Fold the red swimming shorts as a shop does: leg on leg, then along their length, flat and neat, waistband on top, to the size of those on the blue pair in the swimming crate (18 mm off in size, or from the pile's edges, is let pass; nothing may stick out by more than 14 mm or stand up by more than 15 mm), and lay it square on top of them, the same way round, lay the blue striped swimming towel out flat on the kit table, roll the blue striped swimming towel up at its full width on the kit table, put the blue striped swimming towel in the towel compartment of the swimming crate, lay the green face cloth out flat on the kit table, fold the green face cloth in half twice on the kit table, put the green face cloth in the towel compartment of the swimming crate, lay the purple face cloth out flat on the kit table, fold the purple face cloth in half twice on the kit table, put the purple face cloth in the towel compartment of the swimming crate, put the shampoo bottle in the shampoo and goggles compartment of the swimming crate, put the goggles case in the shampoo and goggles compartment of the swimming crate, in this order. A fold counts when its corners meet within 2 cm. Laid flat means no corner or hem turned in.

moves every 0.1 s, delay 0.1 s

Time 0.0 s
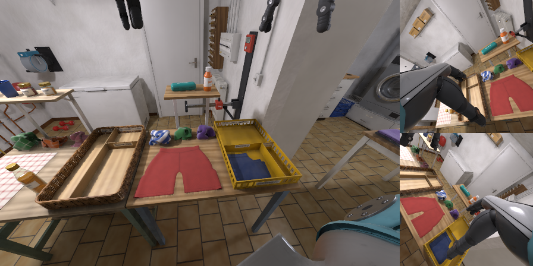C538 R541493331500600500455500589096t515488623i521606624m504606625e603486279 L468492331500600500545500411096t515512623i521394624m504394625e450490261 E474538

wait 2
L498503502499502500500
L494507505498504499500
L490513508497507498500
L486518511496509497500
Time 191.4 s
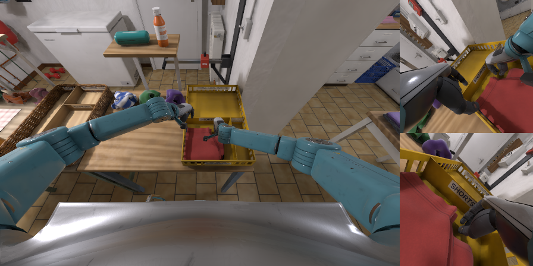C557 R522654359500599517499483599006t514536625i521557626m504557625e578582288 L485623350514599503460508409033t515486624i515420625m507457574e406572288 E500557

R506498500
R508497500
R508496500500499500500t500498500i500502500m500502500
R505493499499496501500t500497500i500504500m500503500
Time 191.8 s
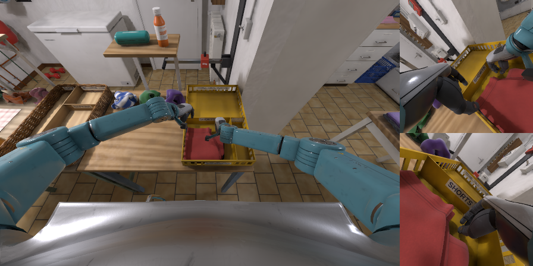C557 R524654358500599517499483599006t515536625i521557626m504557625e580581288 L485623350514599503459508409033t515486624i515420625m507457574e406572289 E500557

R503490499498492502500t500499500i500502500m500501500
R501486498497490503500t500495500i500506500m500505500
R501482496497489503500t500499500i500501500m500502500e519483505
R501478494497489503500t500494500i500506500m500507500e520480505
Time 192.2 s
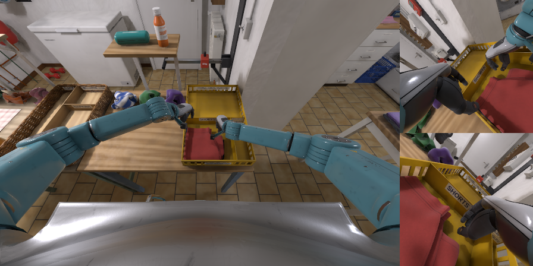C557 R525649357495599514488486598014t515532625i521562626m504561625e586578289 L485623350514599503459508409033t515486624i515420625m507457574e406572288 E500557

R500474493497490503500t500499500i500501500m500501500
R500470491496490503500t500494500i500506500m500506500
R500466490496489503500t500499500i500501500m500501500
R500462490497489503500t500494500i500506500m500506500
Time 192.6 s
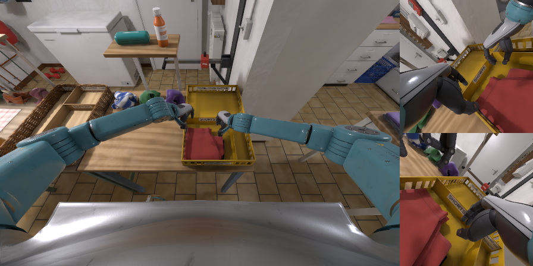C557 R525635353489599508472489595024t515528625i521566626m504567625e597567290 L485624350514599503459508409033t515486624i515420625m507457574e406573288 E500557

R499462490497490503500t500491500i500509500m500508500
R499476493m500508500
R500492497499498500500
hold
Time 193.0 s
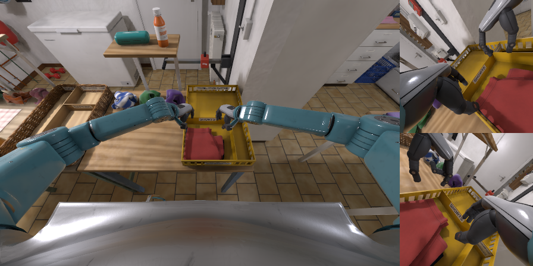C557 R524625350486599504463491593039t515520625i521575626m504574625e602561291 L485624350514599503459508409033t515486624i515420625m507457574e406573289 E500557

hold
B500501500
B501505500
B503514500
B504524500
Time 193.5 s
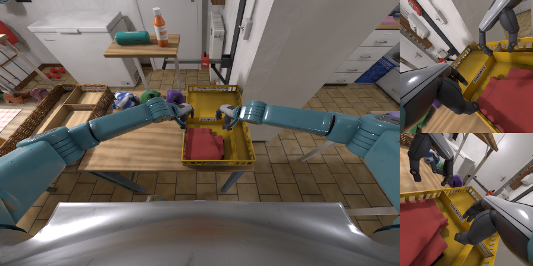C557 R524625350486599504463491593041t515519625i521575626m504575625e600561291 L485624350514599503460508409033t515486624i515420625m507457574e404573289 E500557

B506534500
B508543500
B509550500
R499500501 B510556499
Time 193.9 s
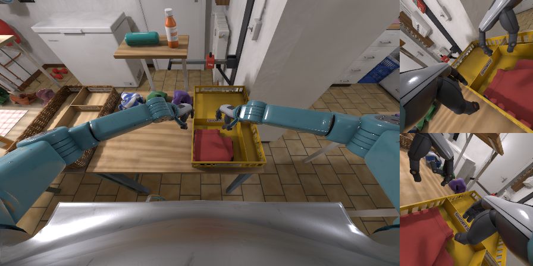C557 R524625350486599504463491593041t515519625i521575626m504575625e602561291 L485624350514599503460508409033t515486624i515420625m507457574e405573289 E500557

B511560499
B512564500
B512566500
B512566500
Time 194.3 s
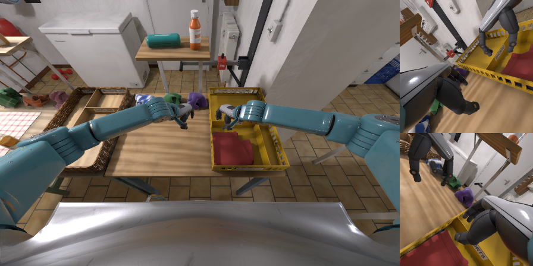C557 R524625350486599504463491593041t515519625i521575626m504575625e602560291 L485624350514599503460508409033t515486624i515420625m507457574e406573289 E500557

B511564500
B511562499
B511558499
B510552500
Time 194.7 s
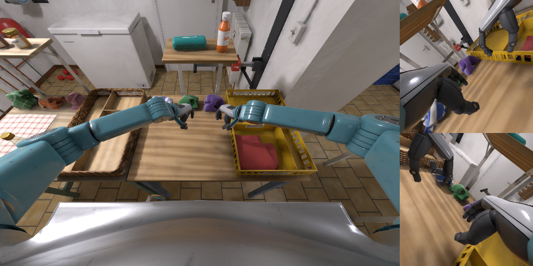C557 R524625350486599504463491593041t515519625i521575626m504575625e599561291 L485624350514599503459508409033t515486624i515420625m507457574e403573289 E500557

B508545500
B506537500
B505528500
B503519500
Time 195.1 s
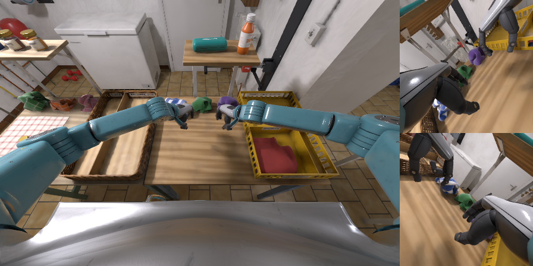C557 R525625350486599504463491593041t515519625i521575626m504575625e602560291 L485624350515599503459508409033t515486624i515420625m507457574e406573288 E500557

B502509500
hold
hold
hold
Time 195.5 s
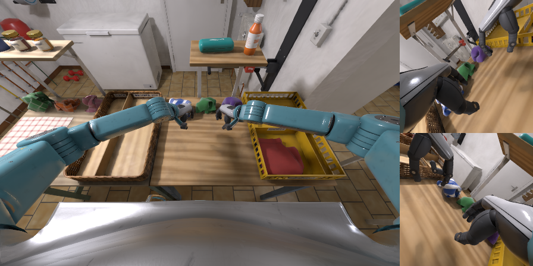C557 R525625350486599504463491593041t515519625i521575626m504575625e602560291 L485624350515599503459508409033t515486624i515420625m507457574e406573288 E500557

hold
hold
hold
hold
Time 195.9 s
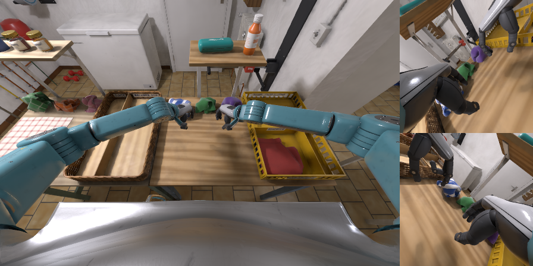C557 R525625350486599504463491593041t515519625i521575626m504575625e602560291 L485624350514599503460508409033t515486624i515420625m507457574e406573288 E500557

Li500499501
Lt500504501i501495502m499500507
Lt500513501i503486501m498494525
Lt500520500i505480499m498469544
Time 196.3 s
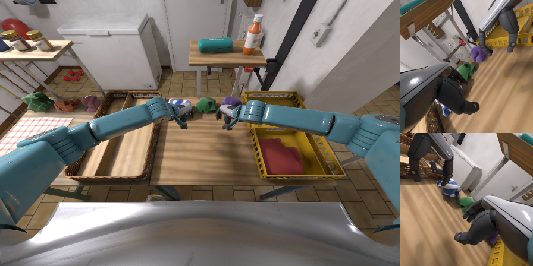C557 R524625350486599504463491593041t515519625i521575626m504575625e602560291 L485624350514599503460508409035t515487624i515418626m506457576e406573288 E500557

Lt500521498i505481498m498445541
Lm499449523
Lm500466506
Lm500485500
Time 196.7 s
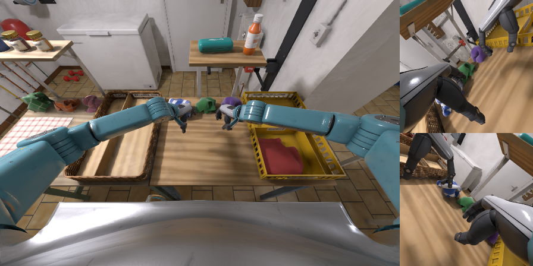C557 R524625350486599504463491593041t515519625i521575626m504575625e602560291 L485624350514599503459508409093t515510624i520395624m504409625e406573288 E500557

hold
R501500499501499500500t500498500i500501500m500501500 L498500504501499500500t500498501i500502501m500500499
R504499496503498501500 L494500517504497500500m500501500
R508499492504497501500i500501500m500502500 L491500530506494501500t500497501i500503501m500503500
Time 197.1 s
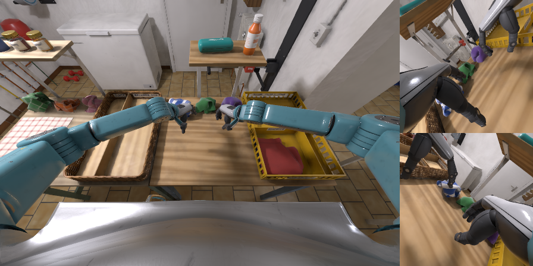C557 R525625350486599504463491592042t515519625i521576626m504576625e602561290 L485624351514599503460509409096t515512623i521395624m504395625e406573288 E500557

R510499491505496501500t500498500i500501500 L489500534507493501500t500496501i500505501m500502500
R509499491505495501500t500498500i500502500m500502500 L489500533507493501500t500498500i500501500m500501500
R509499491505495502500i500502500 L490500530508493500500t500498500i500501500m500501500
R509499491506496502500t500498500i500503500m500502500 L491500528508492500500t500491502i500505501m500504500
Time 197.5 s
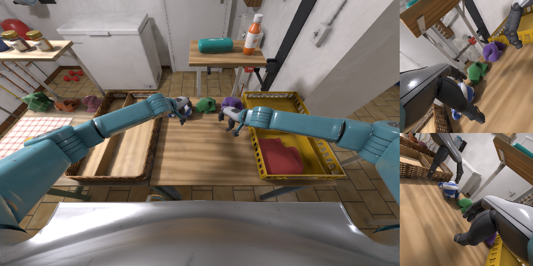C557 R528624347484598510458484589046t515516625i521577626m504578625e607561286 L480624364512598513468517407094t515507624i521400626m504397625e409573290 E500557

R509499490506496501500 L492500526508493501500t500497500i500504500m500503500
R509499491505495501500t500497500i500502500m500502500 L493500525508493501500t500497500i500504500m500505500
R509499491505495501500m500502500 L494500523508493501500i500499500m500501500e511503503
R509499491505496501500t501497500i500502500m500502500 L495501520507493501500t500502500i500499500m500501500
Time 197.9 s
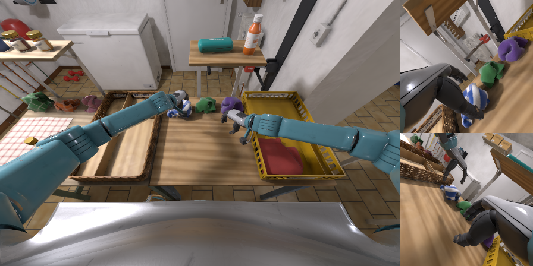C557 R532624343481597517452476585050t515514625i521580626m504580626e613561280 L477623376510596525478527406085t515502625i521404626m504401625e414575291 E500557

R509499491505496501500m500502500 L496500517508493501500t500497500i500503500m500505500
R510499491505496502500t500498500i500503500m500502500 L497501515507493500500t500492501i500505500m500503500
R509499490505495502500m500502500 L498504514505495500500t500481501i500510501m500506500
R509499491505495501500t500498500i500502500m500502500 L498508514504496500500t500501499i501500499m500502500
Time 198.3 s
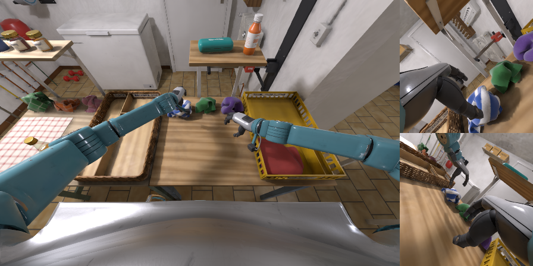C557 R536623340478595523448468579055t515512625i521582626m504582625e618561273 L475623384506593536487536408079t515500625i521406626m504405625e419577291 E500557

R509499492506496501500m500502500 L498513513503497500500t500499500i500502500m500503500
R509500491506496501500t500497500i500502500m500502500 L499517510503498500500t500509499i500496499m500499500
R509499491505496501500m500502500 L499519508503498500500
R509499492504496501500 L499519506502498500500t500504499
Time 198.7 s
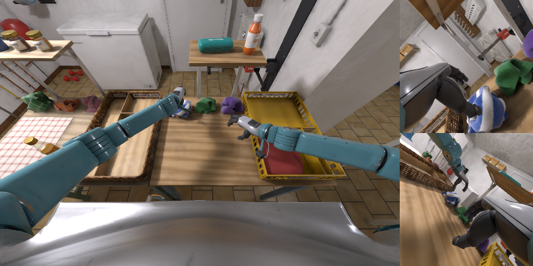C557 R539623336475592529443461573060t515510625i521584626m504584625e621561266 L474628390504591540491541409072t515496625i521409626m504408625e426579292 E500557

L500511503
R502500499501499501500
R500500500 L500500500
R500500500500500500500
